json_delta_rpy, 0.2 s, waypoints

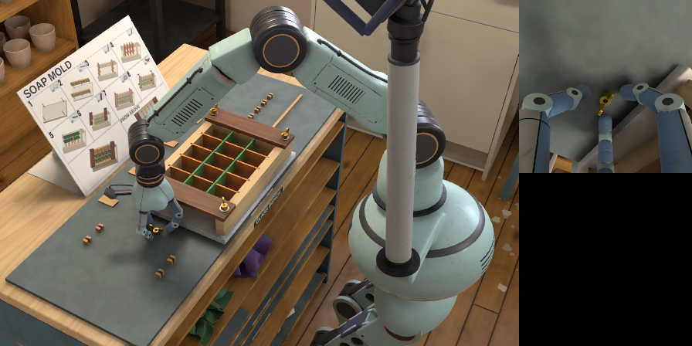R 441 323 29, 1 0 -100, 9 -100 0, 43, tips 0 -30 146, 25 14 146, -25 14 146. Base. Camera -287 1176 1168, 35 -66 -66, -88 -48 1

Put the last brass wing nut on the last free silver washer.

{"arm": {"position": {"x": 0.2, "y": 0.1, "z": -4.5}, "rotation": {"roll": 0.1, "pitch": -0.1, "yaw": 0.0}, "thumb": {"thumb_x": 0.0, "thumb_y": 0.2, "thumb_z": -0.4}, "index": {"index_x": 0.1, "index_y": 0.1, "index_z": 0.1}, "middle": {"middle_x": 0.1, "middle_y": 0.0, "middle_z": 0.1}}}
